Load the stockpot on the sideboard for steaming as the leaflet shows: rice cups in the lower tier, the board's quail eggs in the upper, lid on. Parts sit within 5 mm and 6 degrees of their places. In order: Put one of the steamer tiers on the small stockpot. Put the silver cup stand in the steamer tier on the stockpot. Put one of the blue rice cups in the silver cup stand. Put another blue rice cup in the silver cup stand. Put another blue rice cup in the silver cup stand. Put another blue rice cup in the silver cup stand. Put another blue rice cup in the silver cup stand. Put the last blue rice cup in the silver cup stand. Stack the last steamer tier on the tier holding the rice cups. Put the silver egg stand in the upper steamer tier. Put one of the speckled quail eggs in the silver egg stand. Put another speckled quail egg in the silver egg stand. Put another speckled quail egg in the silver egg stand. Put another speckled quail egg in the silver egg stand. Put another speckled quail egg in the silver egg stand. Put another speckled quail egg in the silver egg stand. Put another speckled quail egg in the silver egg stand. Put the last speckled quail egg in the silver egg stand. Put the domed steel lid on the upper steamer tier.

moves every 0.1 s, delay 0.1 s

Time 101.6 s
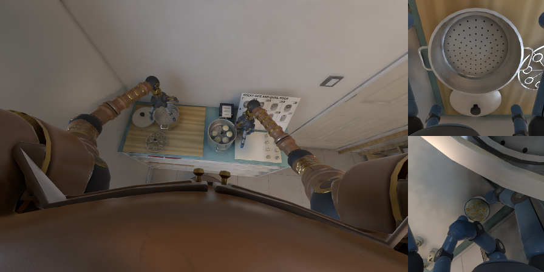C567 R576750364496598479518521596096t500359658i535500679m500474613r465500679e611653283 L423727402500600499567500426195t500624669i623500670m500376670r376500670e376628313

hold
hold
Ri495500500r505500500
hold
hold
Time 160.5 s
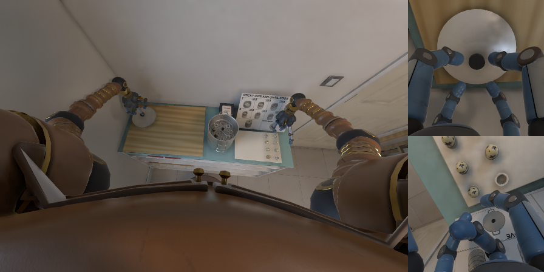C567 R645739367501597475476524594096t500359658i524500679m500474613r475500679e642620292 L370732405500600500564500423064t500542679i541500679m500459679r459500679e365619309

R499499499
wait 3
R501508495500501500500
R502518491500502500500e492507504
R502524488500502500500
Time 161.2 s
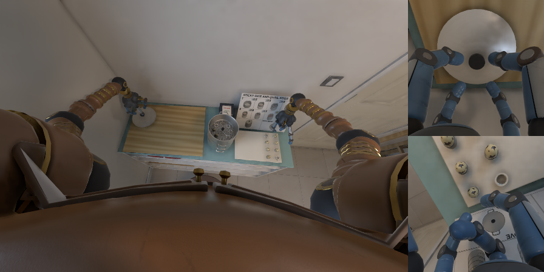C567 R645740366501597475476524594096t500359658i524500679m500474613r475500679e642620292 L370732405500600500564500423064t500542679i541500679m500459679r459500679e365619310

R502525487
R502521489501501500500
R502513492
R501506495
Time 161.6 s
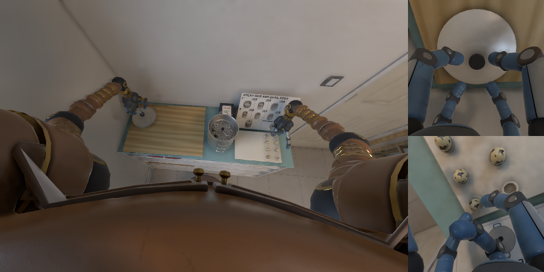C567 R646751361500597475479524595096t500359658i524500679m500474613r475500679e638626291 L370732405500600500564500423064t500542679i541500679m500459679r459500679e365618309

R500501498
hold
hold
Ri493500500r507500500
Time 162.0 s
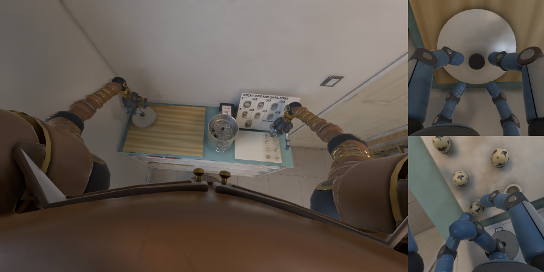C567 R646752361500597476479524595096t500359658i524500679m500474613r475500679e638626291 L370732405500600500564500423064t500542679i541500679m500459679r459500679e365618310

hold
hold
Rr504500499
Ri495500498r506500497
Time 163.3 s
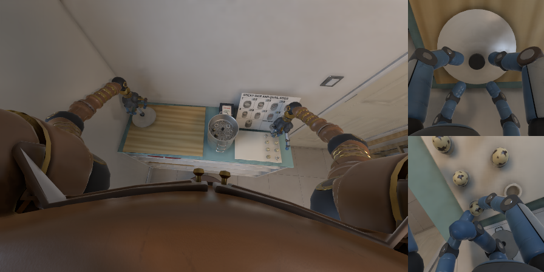C567 R646752361501597476479524595096t500359658i519500679m500474613r482499679e638626290 L370732405500600500564500423064t500542679i541500679m500459679r459500679e365618310

R500497499
R500496499
R500494499
R500490498
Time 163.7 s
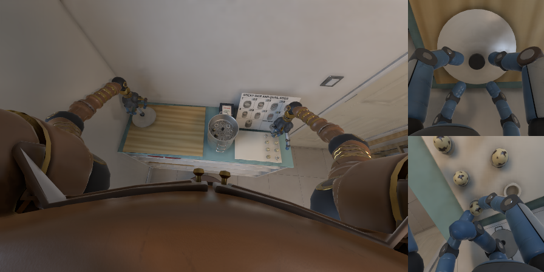C567 R646751361501597476479524595096t500359658i519500679m500474613r482499679e639625290 L370732405500600500564500423064t500542679i541500679m500459679r459500679e365618310

R500482498
R500472499e512486498
R499460499e517480495
R497450498e520477492
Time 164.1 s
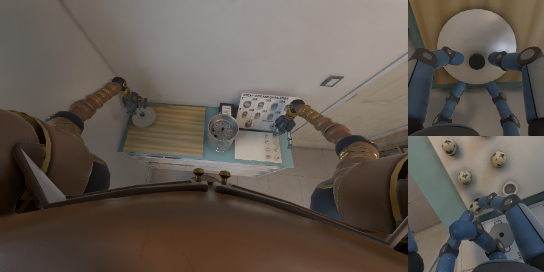C567 R645742361501597476479524595096t500359658i519500679m500474613r482499679e646619286 L370732405500600500564500423064t500542679i541500679m500459679r459500679e365618310

R493447497e520477491
R489447496499501501500e517477493
R483448495e514479495
R477450495499501501500e511481497
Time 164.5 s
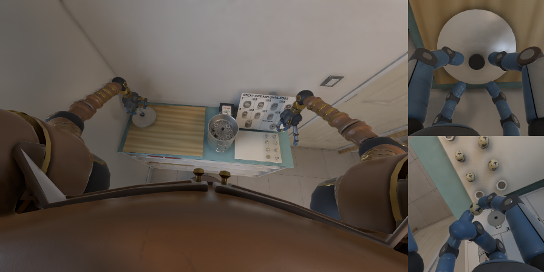C567 R642719360501597476479523595096t500359658i519500679m500474613r482499679e655609280 L370732405500600500564500423064t500542679i541500679m500459679r459500679e365619310

R469455494499501501500e508485499
R463461493499502501500e505488501
R457468491
R453473490499502501500
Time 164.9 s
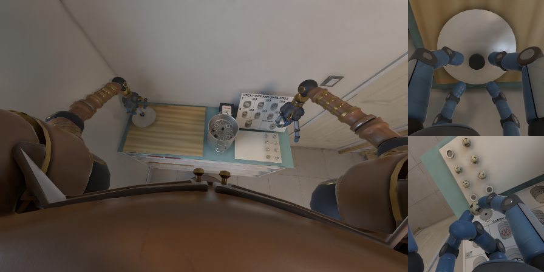C567 R628700357501597476481523595096t500359658i519500679m500474613r482499679e659603277 L370732405500600500564500423064t500542679i541500679m500459679r459500679e365618310

R450480490499502501500
R447486490499502501500e492505514
R446492489499502501500e490507516
R446496489499502501500e488510517
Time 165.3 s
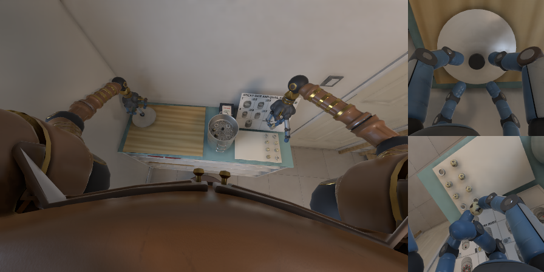C567 R606693353500597476484523596096t500359658i519500679m500474613r482499679e657605281 L370732405500600500564500423064t500542679i541500679m500459679r459500679e365619310

R446498489499502501500e485513518
R446499489499502501500e483514520
R447500489500502501500e482515520
R447500488500502501500e480516520
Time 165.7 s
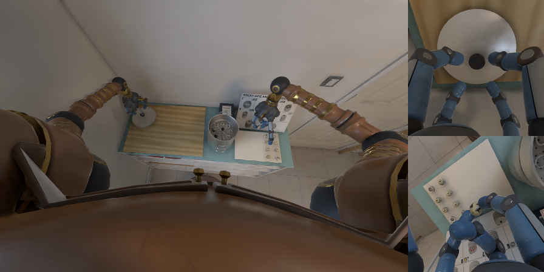C567 R582692349499597475487524596096t500359658i519500679m500474613r482499679e650611288 L370733405500600500564500423064t500542679i541500679m500459679r459500679e365619310

R447500488500502501500e478515521
R447500488500502501500e476515523
R447500489500502500500e474516523
R448501489500502500500e472516523
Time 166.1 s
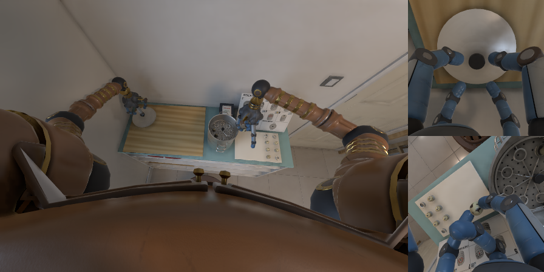C567 R559692344498597475490524597096t500359658i519500679m500474613r482499679e640617297 L370732405500600500564500423064t500542679i541500679m500459679r459500679e365618310

R448502489500502501500e470515522
R451503489500502501500e470514521
R462505491500502501500
R476506494
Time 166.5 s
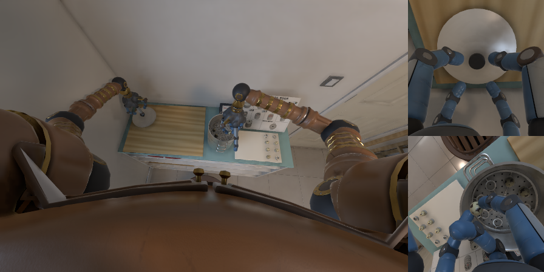C567 R536694340497597475493525597096t500359658i519500679m500474613r482499679e629624306 L370733405500600500564500423064t500542679i541500679m500459679r459500679e366619310

R489504497
hold
hold
hold
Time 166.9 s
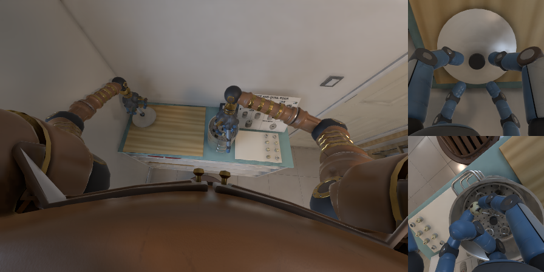C567 R532695339497597475494525597096t500359658i519500679m500474613r482499679e627625307 L370732405500600500564500423064t500542679i541500679m500459679r459500679e366619310

hold
hold
hold
R502499498
hold
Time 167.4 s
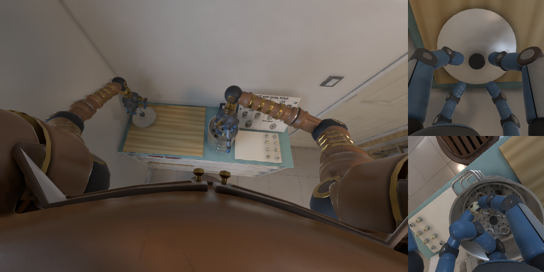C567 R532695339496597475494525597096t500359658i519500679m500474613r482499679e627625306 L370733405500600500564500423064t500542679i541500679m500459679r459500679e366619310

hold
hold
R501508500501500501500
R501518500502500501500
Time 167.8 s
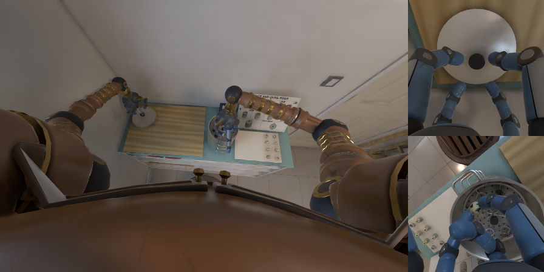C567 R532695339496597475494524597096t500359658i519500679m500474613r482499679e627626306 L370732405500600500564500423064t500542679i541500679m500459679r459500679e365619310

R501527499
R501532498501499501500
R501529499e496507496
R502521499
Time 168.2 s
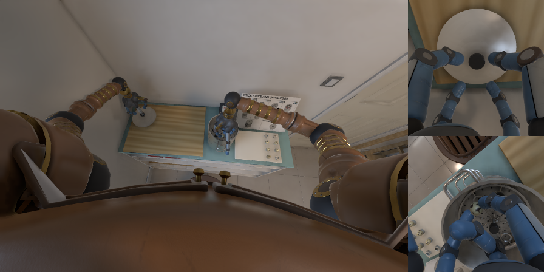C567 R532708339495597477492523597096t500359658i519500679m500474613r482499679e625630303 L370732405500600500564500423064t500542679i541500679m500459679r459500679e366618310

R502514499
R501510498
hold
R501500499
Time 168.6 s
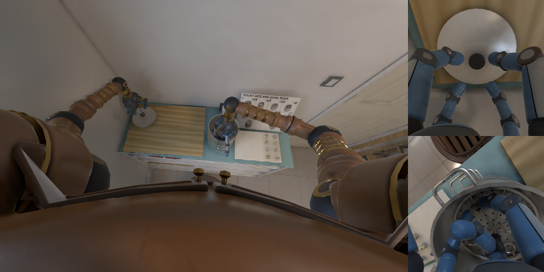C567 R532714339495597477492523597096t500359658i519500679m500474613r482499679e625631302 L370733405500600500564500423064t500542679i541500679m500459679r459500679e366619310

Ri498500499r501502500
Ri496500499r501503500
Ri504500499r495501500
Ri507500500r493500500
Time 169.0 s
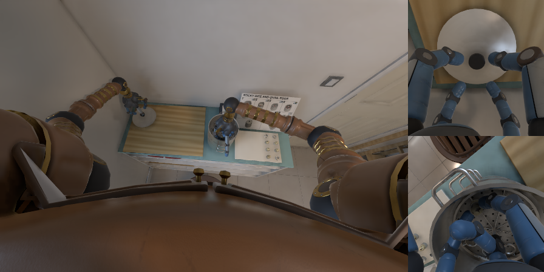C567 R532714339495597477492523597096t500359658i520500680m500474613r481501680e625631302 L370733405500600500564500423064t500542679i541500679m500459679r459500679e366619310

Rr493497500
Ri506500500r495498500
R501500499i501500500r499499499
Ri499500500r501501499
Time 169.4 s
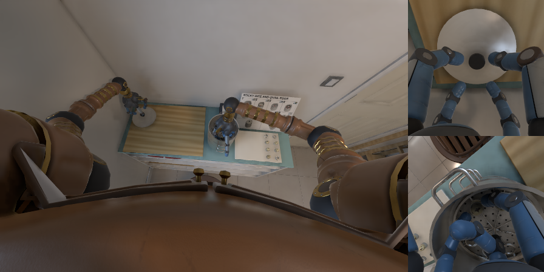C567 R532714339495597477492523597096t500359658i526500679m500474613r474499680e625631302 L370733405500600500564500423064t500542679i541500679m500459679r459500679e366619310

Ri498500500
hold
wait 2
R501487499
R502473499
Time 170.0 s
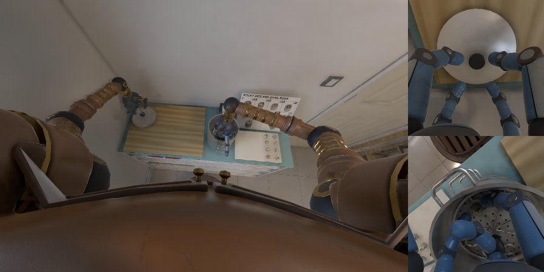C567 R532714339495597477493523597096t500359658i525500679m500474613r475500679e625631302 L370733405500600500564500423064t500542679i541500679m500459679r459500679e366619310

R508461497500498500500
R516457495500496500500e516479505
R531467493500492500500e525476498
R546482489499488500500e530478487
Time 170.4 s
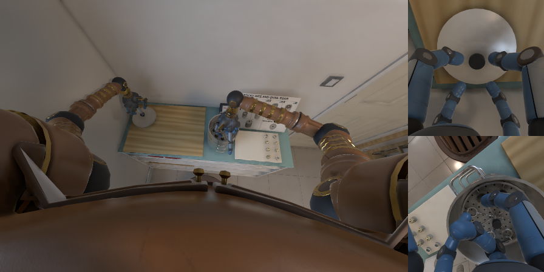C567 R537697338496597478488521597096t500359658i525500679m500474613r475500679e633623302 L370733405500600500564500423064t500542679i541500679m500459679r459500679e366619310

R553493487498486500500e532479480
R555498487499486499500e531478478
R555500487499486499500e530477478
R555500488499486499500e528476477
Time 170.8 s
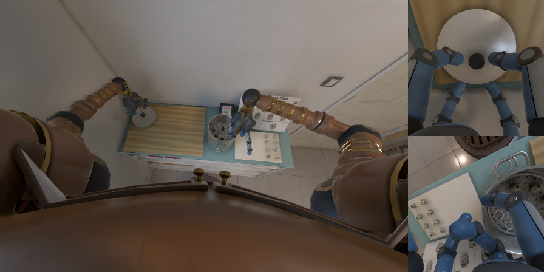C567 R560694334501597477469522592096t500359658i525500679m500474613r475500679e648613291 L370733405500600500564500423064t500542679i541500679m500459679r459500679e365619310

R555501488499486499500e526476476
R554503487499486499500e524476475
R553506487499486499500
R553509488500486499500
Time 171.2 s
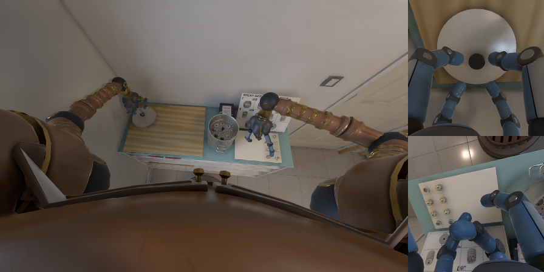C567 R583695329507597477449523583096t500359658i525500679m500474613r475500679e659603279 L370733405500600500564500423064t500542679i541500679m500459679r459500679e365619310

R552515488500487499500
R549521488500488499500
R545529490500489499500
R539535491500490499500e504498489
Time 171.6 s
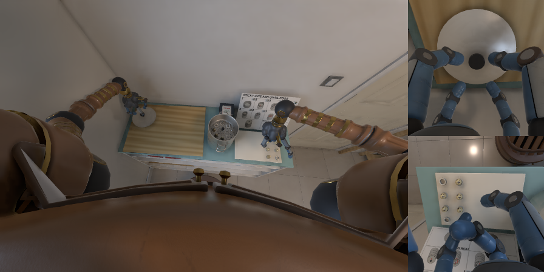C567 R605703325512597479434523571096t500359658i525500679m500474613r475500679e665598267 L370732406500600500564500423064t500542679i541500679m500459679r459500679e365619310

R531541492500492499500
R524546494500494499500
R516550496501496500500
R509550497501498500500
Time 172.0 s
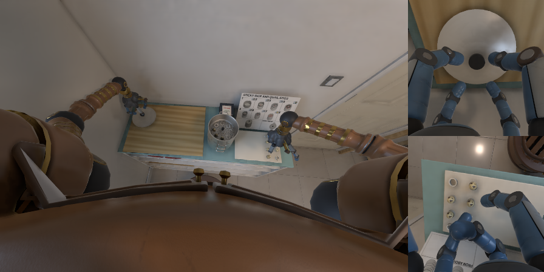C567 R618720322514597480427524564096t500359658i525500679m500474613r475500679e664600265 L370732406500600500564500423064t500542679i541500679m500459679r459500679e365619310

R503541498501499499500
R499528499
R499514499
hold
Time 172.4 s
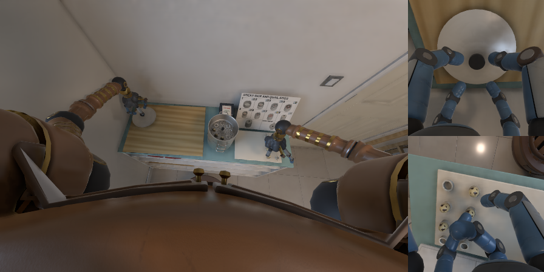C567 R620739322515597480425524562096t500359658i525500679m500474613r475500679e659611266 L370732406500600500564500423064t500542679i541500679m500459679r459500679e365619310

hold
hold
R503508496
R506518494
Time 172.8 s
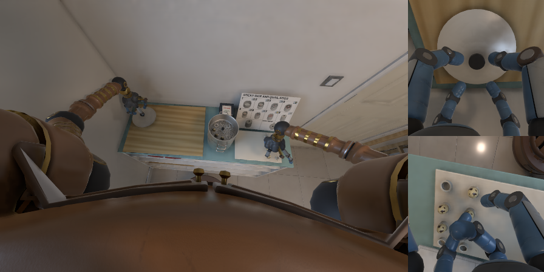C567 R620739322515597481426524562096t500359658i525500679m500474613r475500679e659611266 L370732406500600500564500423064t500542679i541500679m500459679r459500679e365619310

R508524492e494510500
R509525491e494510500
R507520492
R505513495
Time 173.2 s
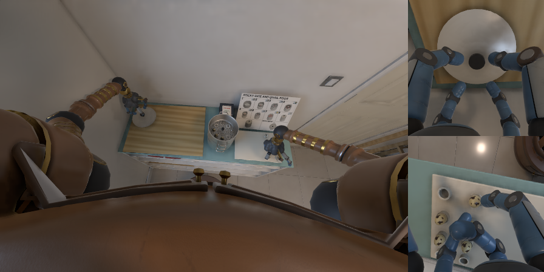C567 R624750319515597480426524562096t500359658i525500679m500474613r475500679e657616264 L370733406500600500564500423064t500542679i541500679m500459679r459500679e365619310

R502506497
hold
hold
Ri493500500r507500500
